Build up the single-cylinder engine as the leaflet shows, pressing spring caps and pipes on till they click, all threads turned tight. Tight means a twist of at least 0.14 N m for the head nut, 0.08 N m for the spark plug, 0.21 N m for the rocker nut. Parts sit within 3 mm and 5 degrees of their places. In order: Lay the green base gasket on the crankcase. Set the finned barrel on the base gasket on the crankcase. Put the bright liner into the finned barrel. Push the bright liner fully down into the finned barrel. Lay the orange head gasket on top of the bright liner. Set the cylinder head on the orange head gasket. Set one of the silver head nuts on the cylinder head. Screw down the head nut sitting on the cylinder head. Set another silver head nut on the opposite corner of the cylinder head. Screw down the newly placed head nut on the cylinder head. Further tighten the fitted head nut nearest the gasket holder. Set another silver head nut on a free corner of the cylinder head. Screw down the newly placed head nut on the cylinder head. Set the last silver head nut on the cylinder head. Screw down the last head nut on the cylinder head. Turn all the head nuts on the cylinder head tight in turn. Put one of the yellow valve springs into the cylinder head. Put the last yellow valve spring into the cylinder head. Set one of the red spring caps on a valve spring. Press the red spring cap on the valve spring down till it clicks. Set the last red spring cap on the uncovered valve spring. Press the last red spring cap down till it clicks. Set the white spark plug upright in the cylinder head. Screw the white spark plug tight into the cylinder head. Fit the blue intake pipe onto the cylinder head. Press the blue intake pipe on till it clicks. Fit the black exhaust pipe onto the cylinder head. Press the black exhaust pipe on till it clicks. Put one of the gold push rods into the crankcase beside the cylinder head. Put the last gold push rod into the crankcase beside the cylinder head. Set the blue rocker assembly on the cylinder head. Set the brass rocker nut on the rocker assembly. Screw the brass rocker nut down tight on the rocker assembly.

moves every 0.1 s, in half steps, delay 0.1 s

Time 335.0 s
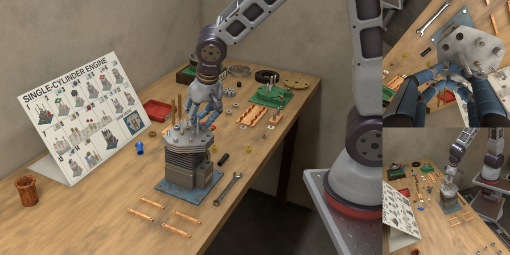C531 R510643493493596526404501471007t518488646i518512645m482506643r482494643e581520453

R512500501509582504500
R513504502488592504500
R515506503468602507500
R516508501461606514500
R517506497466608521500t500511495i500482492m500490495r500510495
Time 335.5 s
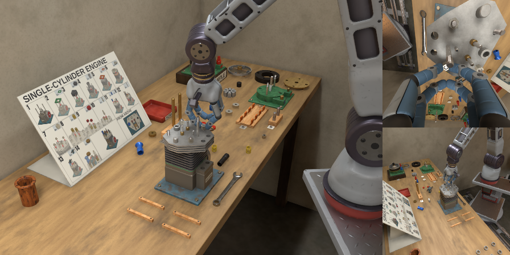C531 R514644493506599508420500560007t518488646i518512646m482506643r482494643e576522457

R516504491479610520500
R514504487491612513500t500510496i500483493m500491496r500510496
R510502482497612505500
R504502483499600502500
R502502489500560500500i500484493r500509496
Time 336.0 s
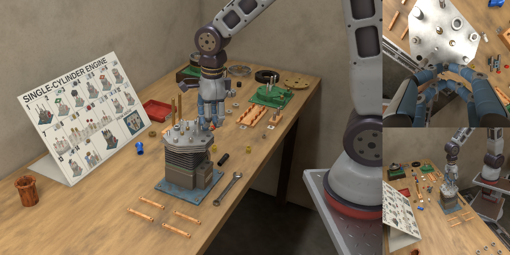C531 R516644489500600500501500600008t518488646i518512646m482506644r482494644e580520457

Rt501509496i499485493m500492496r500508496
Ri499486494m500493497r500507497
Rt500508497i499487495m500494497r500506497
Rt500505498i500491497m500496498r500504498
R497504501500498500500t500501500i500498500m500499500r500501500
R494506501500490500500t500499500i500501500m500501500r500499500
